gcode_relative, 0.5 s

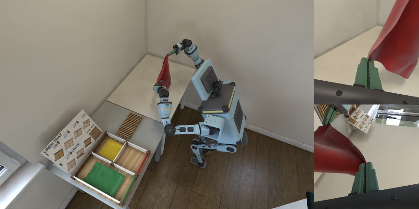R 654 -132 1297, 47 84 -26, -18 38 91, 2. L 679 54 1064, 66 -68 -32, -75 -60 -26, 2. Base. Camera 183 1139 2191, 26 -59 -77, -89 -45 4

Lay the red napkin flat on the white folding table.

T1 G91 G1 X27.2 Y-15.4 Z-30.7 A2.5 B9.3 C-9.7 S0.0
T2 G91 G1 X19.9 Y33.3 Z17.9 A17.0 B-3.1 C1.7 S1.4
